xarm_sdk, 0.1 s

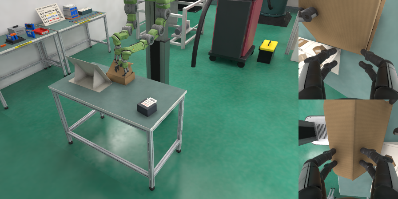R 516 -32 166, -7 0 -100, 100 3 -7, 60, tips 18 -38 147, 18 38 147, -18 38 147, -18 -38 147. L 643 73 133, -3 -40 -92, -15 91 -39, 59, tips 18 38 147, 18 -37 147, -18 -37 146, -18 37 146. Base. Camera 2087 1402 1182, -67 -47 -58, -56 83 -3
right.set_servo_cartesian([516.4, -31.5, 165.5, -176.0, -0.4, 91.8])
right.set_gripper_position(403)
right.move_thumb(18.1, -37.6, 147.0)
right.move_index(18.4, 38.2, 146.5)
right.move_middle(-18.4, 38.1, 146.9)
right.move_ring(-18.4, -38.4, 146.8)
left.set_servo_cartesian([643.2, 72.9, 132.5, -156.9, -4.8, -172.9])
left.set_gripper_position(400)
left.move_thumb(18.2, 38.1, 146.6)
left.move_index(18.4, -37.2, 146.7)
left.move_middle(-18.4, -37.2, 146.3)
left.move_ring(-18.4, 37.3, 146.2)
base.move(0.0, 0.0, 0.0)

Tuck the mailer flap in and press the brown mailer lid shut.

right.set_servo_cartesian([516.3, -27.1, 162.6, -175.6, 0.0, 90.8])
right.set_gripper_position(400)
right.move_index(18.4, 37.5, 146.6)
right.move_middle(-18.4, 36.9, 146.2)
right.move_ring(-18.4, -38.1, 147.1)
left.set_servo_cartesian([676.9, 50.8, 118.6, -163.9, -0.4, -178.1])
left.set_gripper_position(408)
left.move_thumb(18.2, 37.7, 146.6)
left.move_index(18.4, -38.2, 146.7)
left.move_middle(-18.4, -38.4, 146.2)
left.move_ring(-18.4, 38.5, 146.2)
base.move(0.0, 0.1, 0.0)
